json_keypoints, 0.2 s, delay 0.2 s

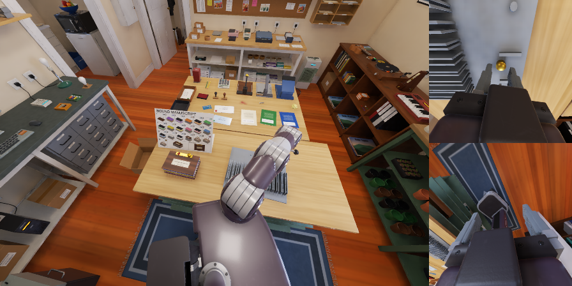R 255 -418 306, 1 -1 -100, -56 -83 0, 94. L 456 496 48, 0 0 -100, 59 81 0, 37. Base. Head 80 53. Camera -45 73 925, 10 59 -80, 99 -17 0
{"right": {"points": [254.3, -417.3, 426.4, 287.1, -370.9, 306.4, 223.4, -465.5, 306.5]}, "left": {"points": [456.1, 496.7, 168.3, 472.8, 519.2, 48.2, 439.2, 473.2, 48.4]}, "base": [0.0, 0.0, 0.000], "head": [1.397, 0.932]}

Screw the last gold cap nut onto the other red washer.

{"right": {"points": [254.6, -416.7, 426.5, 287.4, -370.4, 306.4, 223.7, -465.0, 306.7]}, "left": {"points": [455.9, 497.8, 143.5, 472.7, 520.4, 23.4, 439.1, 474.4, 23.6]}}
